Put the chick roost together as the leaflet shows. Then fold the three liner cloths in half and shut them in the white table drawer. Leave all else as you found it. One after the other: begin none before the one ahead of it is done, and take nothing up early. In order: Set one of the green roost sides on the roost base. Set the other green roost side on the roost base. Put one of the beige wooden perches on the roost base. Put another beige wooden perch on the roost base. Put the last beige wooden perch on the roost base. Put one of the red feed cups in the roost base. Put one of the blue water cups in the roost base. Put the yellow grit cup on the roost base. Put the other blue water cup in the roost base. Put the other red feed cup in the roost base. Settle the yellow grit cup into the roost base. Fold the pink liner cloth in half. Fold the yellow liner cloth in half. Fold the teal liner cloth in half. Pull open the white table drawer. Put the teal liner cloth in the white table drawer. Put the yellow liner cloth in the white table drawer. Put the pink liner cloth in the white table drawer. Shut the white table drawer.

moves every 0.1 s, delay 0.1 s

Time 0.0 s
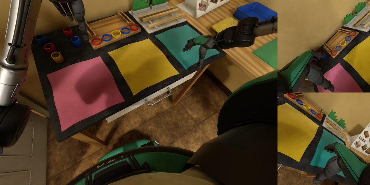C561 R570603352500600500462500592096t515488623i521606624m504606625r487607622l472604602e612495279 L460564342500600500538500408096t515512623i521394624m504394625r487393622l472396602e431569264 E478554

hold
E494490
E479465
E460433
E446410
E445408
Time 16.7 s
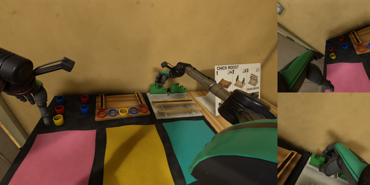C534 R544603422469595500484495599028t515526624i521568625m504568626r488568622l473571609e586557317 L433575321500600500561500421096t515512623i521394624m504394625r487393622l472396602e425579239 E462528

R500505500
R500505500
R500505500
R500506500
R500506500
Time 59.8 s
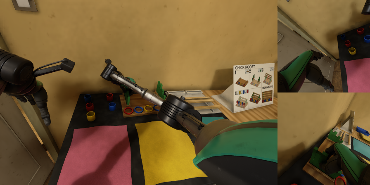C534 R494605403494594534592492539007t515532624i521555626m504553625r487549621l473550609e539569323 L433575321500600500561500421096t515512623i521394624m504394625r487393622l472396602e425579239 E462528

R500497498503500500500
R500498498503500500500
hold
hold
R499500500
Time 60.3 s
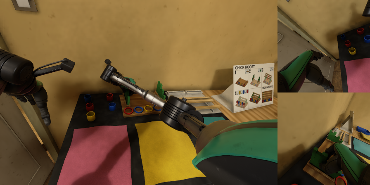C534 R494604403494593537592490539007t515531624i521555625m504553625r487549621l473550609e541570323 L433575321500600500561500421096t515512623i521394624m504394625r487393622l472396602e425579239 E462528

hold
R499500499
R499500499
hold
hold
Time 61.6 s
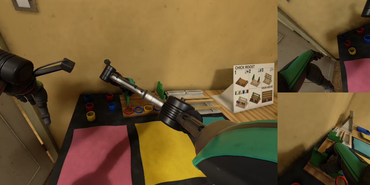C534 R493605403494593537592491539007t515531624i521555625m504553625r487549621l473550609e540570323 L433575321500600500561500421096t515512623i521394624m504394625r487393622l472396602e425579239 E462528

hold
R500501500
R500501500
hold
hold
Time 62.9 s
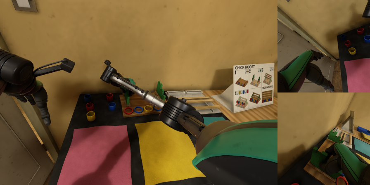C534 R494605403493592538591490540007t516532624i521555626m504552625r488549621l473550609e541571323 L433575321500600500561500421096t515512623i521394624m504394625r487393622l472396602e425579239 E462528

hold
hold
R501501500
hold
hold
hold
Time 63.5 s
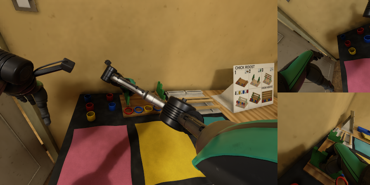C534 R494605403493593537591491540007t516532624i521555626m504552625r488549621l473550609e541571323 L433575321500600500561500421096t515512623i521394624m504394625r487393622l472396602e425579239 E462528

R501501501
hold
hold
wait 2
R501501500500500501500t498516495i499488495m500496498
R502501500500500502500
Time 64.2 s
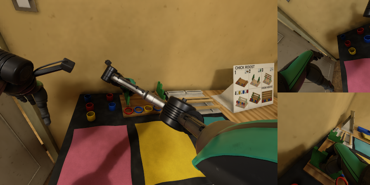C534 R494605403493593537591491540007t516532624i521555626m504552625r488549621l473550609e541571323 L433575321500600500561500421096t515512623i521394624m504394625r487393622l472396602e425579239 E462528

R503501501500500503500
R503501501499500503500
R503501501499500503500
R503500501
R503499500500500502500
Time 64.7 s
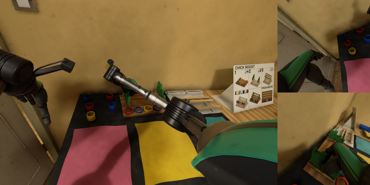C534 R495606403488593536592496540007t516531624i521555625m504552625r488549621l473550609e543571323 L433575321500600500561500421096t515512623i521394624m504394625r487393622l472396602e425579239 E462528

R502499500
hold
R501499500
hold
hold
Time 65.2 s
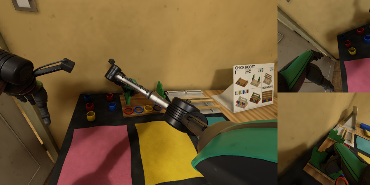C534 R495605403487592536592497540007t516531624i521555625m504552625r488549621l473550609e544571323 L433575321500600500561500421096t515512623i521394624m504394625r487393622l472396602e425579239 E462528

R501499500
hold
hold
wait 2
R501499500500501499500
R500499500
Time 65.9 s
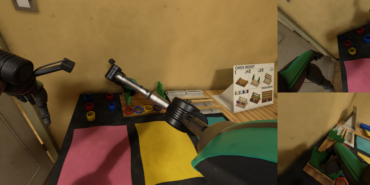C534 R496605403487592536592497540007t516531624i521555625m504552625r488549621l473550609e545571323 L433575321500600500561500421096t515512623i521394624m504394625r487393622l472396602e425579239 E462528

R500499500500501500500
R500500500
R500501500500501500500
hold
hold
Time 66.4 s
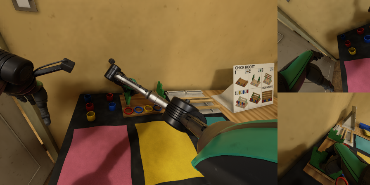C534 R495605404488593536592497538007t516531624i521555625m504552625r488549621l473550609e543571323 L433575321500600500561500421096t515512623i521394624m504394625r487393622l472396602e425579239 E462528

R501501499
hold
R501502500
hold
hold
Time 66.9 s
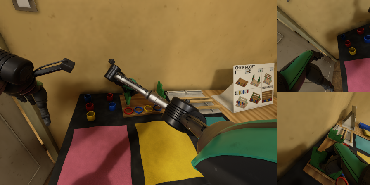C534 R496606404488593536592497538007t516531624i521555625m504552625r488549621l473550609e544571323 L433575321500600500561500421096t515512623i521394624m504394625r487393622l472396602e425579239 E462528

hold
R500500500
R500499501499500499500
R499499501498500499500
R498499501498500498500
R498498501499500498500
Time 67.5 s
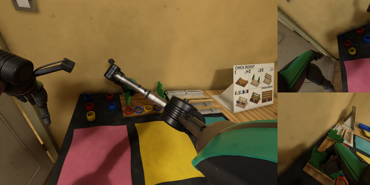C534 R495606404489593534592497538007t515531624i521555625m504552625r488549621l473550609e542571323 L433575321500600500561500421096t515512623i521394624m504394625r487393622l472396602e425579239 E462528

R498498500500500498500
R498499500500500497500
R497499499500500497500
R497499499500500497500
R498499500500500498500
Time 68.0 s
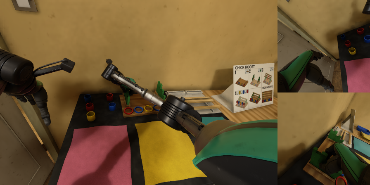C534 R494606404493594533592493538007t515531624i521554625m504552625r488549622l473550609e539570323 L433575321500600500561500421096t515512623i521394624m504394625r487393622l472396602e425579239 E462528

R498499500500499498500
hold
R500499499
hold
hold
hold
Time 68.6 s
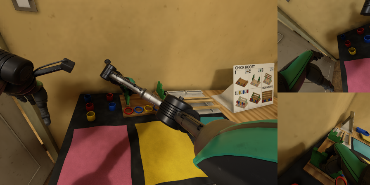C534 R494605404495594533592491539007t515531624i521554625m504552625r488549622l473550609e538569323 L433575321500600500561500421096t515512623i521394624m504394625r487393622l472396602e425579239 E462528

hold
R500500500499501500500
R500500501498501500500
R499500501
R499500501498500499500
R499501501498500499500
R499501501498501500500
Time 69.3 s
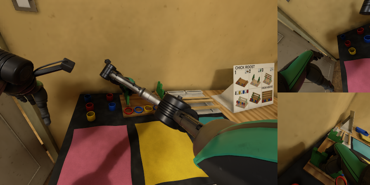C534 R493606404496595530592492539007t515531624i521554625m504552625r488549622l473550609e536568323 L433575321500600500561500421096t515512623i521394624m504394625r487393622l472396602e425579239 E462528

hold
R500501500499500500500
hold
R500501500
R500501500
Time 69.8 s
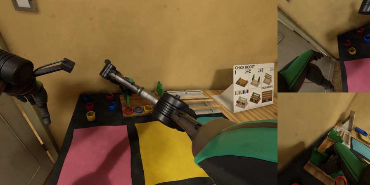C534 R493607404496596528592492538007t515531624i521554625m504552625r488549622l473550609e534568323 L433575321500600500561500421096t515512623i521394624m504394625r487393622l472396602e425579239 E462528

hold
R501501500
R501502500
R500502500
hold
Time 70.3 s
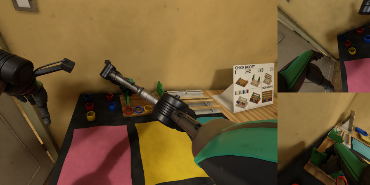C534 R493608405496596528592492538007t515531624i521554625m504552625r488549621l473550609e534568323 L433575321500600500561500421096t515512623i521394624m504394625r487393622l472396602e425579239 E462528

hold
R500500499
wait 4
R501500500
R501501500
hold
hold
R500500500t500518494m501498499
R500499500
R500498501
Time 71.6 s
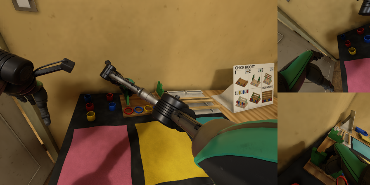C534 R493608404496596528592492538007t515531624i521554625m504552625r488549621l473550609e534568323 L433575321500600500561500421096t515512623i521394624m504394625r487393622l472396602e425579239 E462528

hold
R500498501
R500499501
R499499501
R499500501501500500500
